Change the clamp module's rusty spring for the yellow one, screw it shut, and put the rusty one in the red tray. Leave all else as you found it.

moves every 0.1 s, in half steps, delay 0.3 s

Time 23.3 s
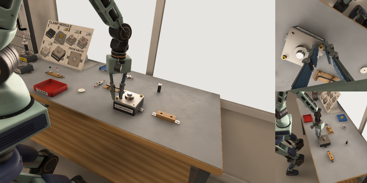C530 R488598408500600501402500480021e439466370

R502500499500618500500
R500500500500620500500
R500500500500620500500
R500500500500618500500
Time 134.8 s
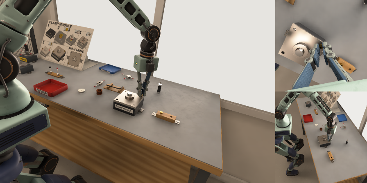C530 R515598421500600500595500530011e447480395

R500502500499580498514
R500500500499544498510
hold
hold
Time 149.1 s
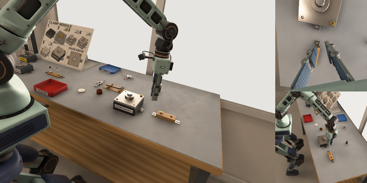C530 R531593406500600500477500597026e461483381

R521528482500390500500
R512528489502398499500
R504516495500438497500
R500506500499478498500
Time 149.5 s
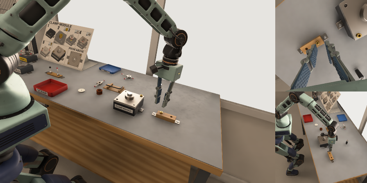C530 R539597401500600500418500558026e467486375

hold
R500500500
R499502498
R499516498
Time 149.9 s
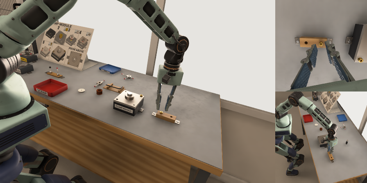C530 R541601399500600501401500512026e470488371

R502530499
R502528499
R502514499
hold
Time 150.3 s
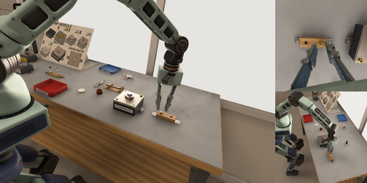C530 R541604399500600500401500512026e471490371

hold
R500500500500500500474
hold
hold
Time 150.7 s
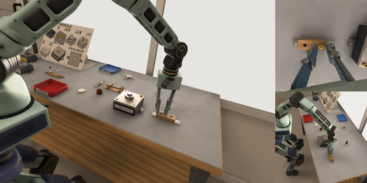C530 R541607399500600500401500512026e472490372

hold
hold
hold
hold
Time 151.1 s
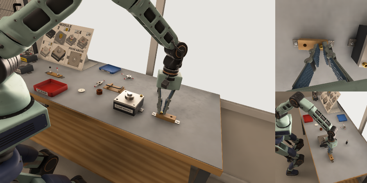C530 R541607399500600500401500512011e472490372

hold
R500490500
R498480501
R498472501
R496468501500494500500
R478454504500460500500
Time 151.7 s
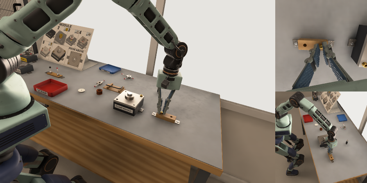C530 R541606399500600500401500512011e472490371

R455440506501424502500
R434438509501410502500
R418444511498406501500
R405458517498404501500
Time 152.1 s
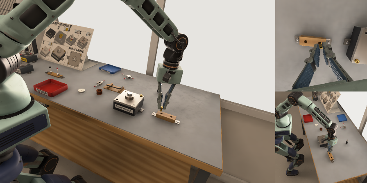C530 R539598400501600501400501499011e468486370

R397470523500406503500
R394480519500406503500
R395486517500404503500
R398504514500406503500
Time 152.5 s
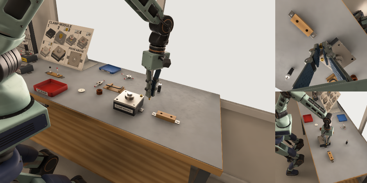C530 R523586403501600501425501434011e455474364

R404522512500408503500
R427540510501406502500e490496487
R455548504501412502500e518506487
R481532502501446502500e520508493
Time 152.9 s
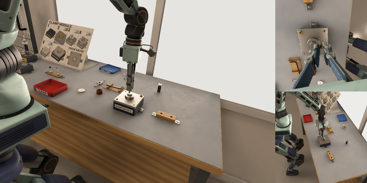C530 R500584408500600500487500401011e441466361

R494510502500482500500
hold
R500500500500500500500
hold
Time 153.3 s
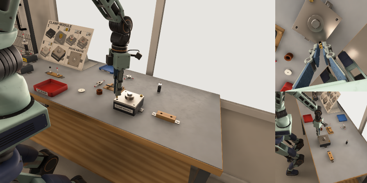C530 R488592410499600500545500411011e442466359

R500502500
R501510502
R501518504
R500520503
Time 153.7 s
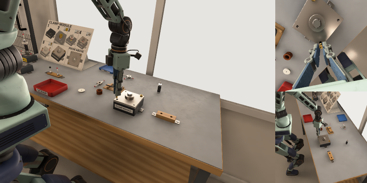C530 R488592410499600500546500411011e442466359

R500518500
R500512500
R500508500
hold
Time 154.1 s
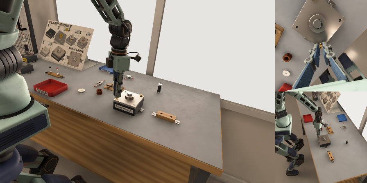C530 R488595410499600500546500411011e444468359

hold
R500506500500550500500
R497506500500600500500
R498506501500618500500
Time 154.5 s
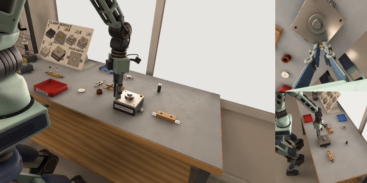C530 R488597410499600500546500411011e445468360

R498506501500618500500
R498508501500620500500
R498508501500618500500
R498506501501620502500
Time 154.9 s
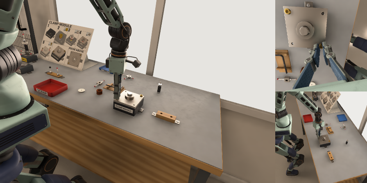C530 R488597409500600501477501403011e443467363

R498506501501620502500
R498506501500620503500
R498506501498620501500
R498506501500622500500
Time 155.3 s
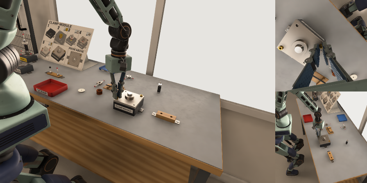C530 R488597408500600501406501467011e439466369

R497506500500622500500
R497506500501620502500
R500506500501620502500
R498506501500620500500
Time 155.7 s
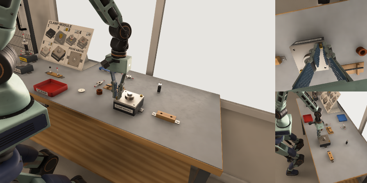C530 R488597408501600501410501544011e437466372

R498506501500620500500
R498506501500618500500
R498506501501620502500
R498506501501620502500
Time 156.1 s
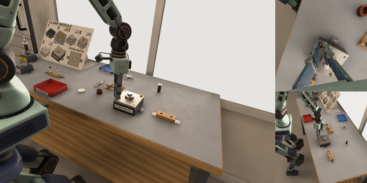C530 R486597408501600500478500598011e435466376

R500506500500622500500
R501506502500622500500e495504516
R500506500500620500500e496504515
R500506500500620500500
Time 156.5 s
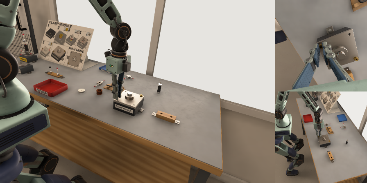C530 R486597409501600500571500570011e432466380

R500508500500618500500
R500506500500610500500
R501506502500594500514
R501506502500558500510
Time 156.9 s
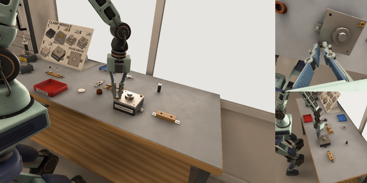C530 R487597410500600499600500499011e430466383

hold
hold
hold
hold
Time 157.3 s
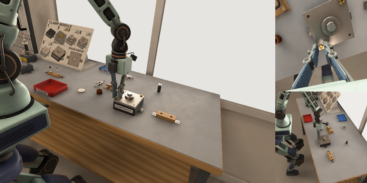C530 R487598410499600500584500446021e429467386

R500500500500450500500
R500500500500400500500
R502498499500384500500
R500498500500382500500
R500500500500380500500
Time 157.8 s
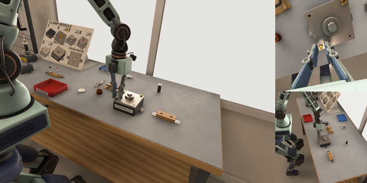C530 R487598410500600500592500460021e429467386

R500500500500382500500
R500500500500380500500
R500500500500380500500
R499500498500380500500
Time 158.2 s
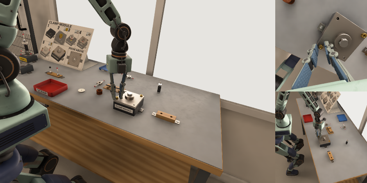C530 R486598410500600499589500545021e431466382

R499500498500380500500
R500500500500382500500
R500500500500382500500
R500500500498380501500
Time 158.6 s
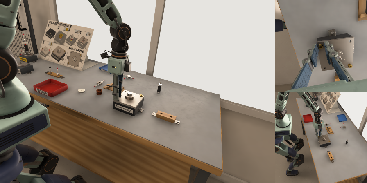C530 R486598408501600500520500598021e434466378

R500500500498382501500
R501500502500382500500
R500500500500382500500
R500500500500382500500
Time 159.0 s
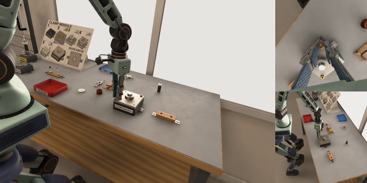C530 R487598408501600500427500568021e437466374

R500500500500382500500e515502476
R500500500500382500500
R499500498500380500500
R500500500500382500500
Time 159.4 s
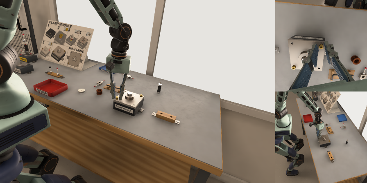C530 R488598408500600501400500497021e438466371

R500500500500384500500
R500500500500400500500
R500500500500420500479
R500500500500456500500
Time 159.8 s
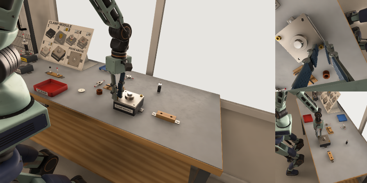C530 R489598409500600500441500420021e441467366

hold
hold
R500500500500508500500
R500500500500550500500
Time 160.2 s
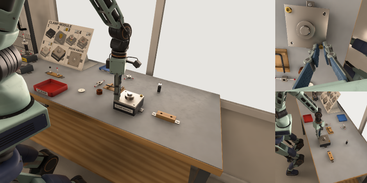C530 R489598410500600500495500400012e443467363

R500500500500596500500
R500500500500614500500
R500500500500618500500
R500500500500618500500
